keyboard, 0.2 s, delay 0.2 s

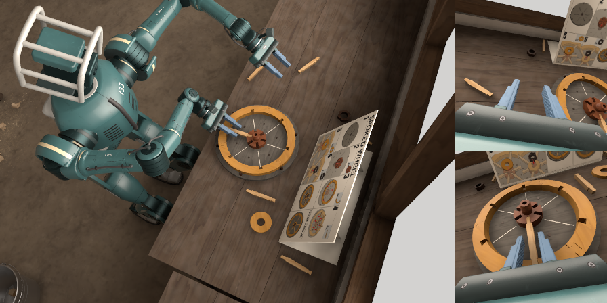R -123 1241 683, 74 58 -34, -42 0 -91, 28. L 60 1143 867, 68 58 -45, -55 0 -83, 46. Base. Camera 2081, -11 90 43, 99 12 0

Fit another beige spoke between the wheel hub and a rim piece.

R> r26 w1
